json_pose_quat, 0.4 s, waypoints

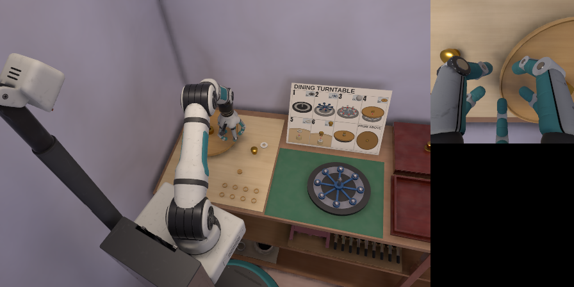R 631 254 103, 0 -1 -100, 63 78 -1, 58, tips 0 -37 146, 35 -12 146, 22 30 146, -22 29 146, -35 -12 146. Base. Camera -185 -410 1352, 45 44 -78, 52 -84 -17
{"arm": {"position": [0.631, 0.254, 0.103], "rotation": [0.000, 0.335, 0.942, -0.003], "gripper": 0.058, "thumb": [0.000, -0.037, 0.146], "index": [0.035, -0.012, 0.146], "middle": [0.022, 0.030, 0.146], "ring": [-0.022, 0.029, 0.146], "little": [-0.035, -0.012, 0.146]}, "base": [0.000, 0.000, 0.000]}

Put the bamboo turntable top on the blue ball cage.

{"arm": {"position": [0.637, 0.355, 0.100], "rotation": [0.000, 0.334, 0.942, 0.000], "ring": [-0.022, 0.030, 0.146]}}
